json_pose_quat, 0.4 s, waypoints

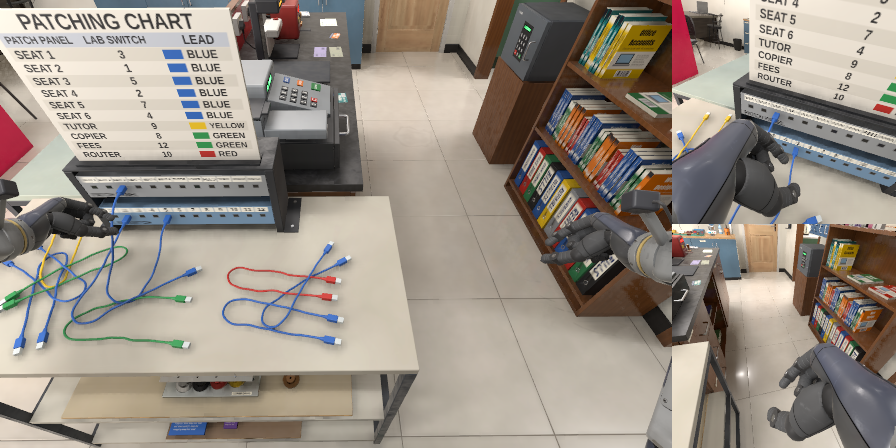R 458 -372 1058, 28 45 -85, 85 -53 0, 15, tips 15 25 124, 15 68 125, 6 43 74, -10 40 66, -22 39 59. L 546 446 1030, 39 -59 -71, -83 -55 0, 15, tips 15 -26 124, 15 -68 125, 6 -44 75, -10 -40 66, -22 -39 59. Base. Head 0 47. Camera 112 -2 1494, 68 0 -73, 0 -100 0
{"right": {"position": [0.458, -0.372, 1.058], "rotation": [0.135, -0.841, -0.464, -0.243], "gripper": 0.015, "thumb": [0.015, 0.025, 0.124], "index": [0.015, 0.068, 0.125], "middle": [0.006, 0.043, 0.074], "ring": [-0.010, 0.040, 0.066], "little": [-0.022, 0.039, 0.059]}, "left": {"position": [0.546, 0.446, 1.030], "rotation": [0.180, 0.814, -0.438, 0.338], "gripper": 0.015, "thumb": [0.015, -0.026, 0.124], "index": [0.015, -0.068, 0.125], "middle": [0.006, -0.044, 0.075], "ring": [-0.010, -0.040, 0.066], "little": [-0.022, -0.039, 0.059]}, "base": [0.000, 0.000, 0.000], "head": [-0.001, 0.820]}

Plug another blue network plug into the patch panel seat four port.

{"right": {"rotation": [0.134, -0.841, -0.464, -0.243], "thumb": [0.016, 0.025, 0.124], "index": [0.015, 0.067, 0.125], "little": [-0.021, 0.039, 0.059]}, "left": {"position": [0.546, 0.447, 1.030], "rotation": [0.181, 0.813, -0.438, 0.338], "middle": [0.006, -0.044, 0.074], "ring": [-0.010, -0.040, 0.065], "little": [-0.021, -0.039, 0.059]}, "base": [-0.002, -0.052, 0.000], "head": [-0.004, 0.819]}
